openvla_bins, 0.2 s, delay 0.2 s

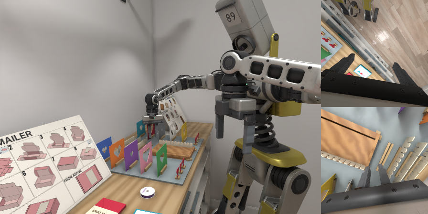R -42 162 1110, 3 98 18, -97 7 -23, 24. L 196 93 533, 2 98 17, 27 16 -95, 110. Base. Camera 441, -2 -98 -17

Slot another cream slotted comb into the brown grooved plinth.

115 128 129 129 152 132 55 128 128 128 128 128 128 255 128 128 128
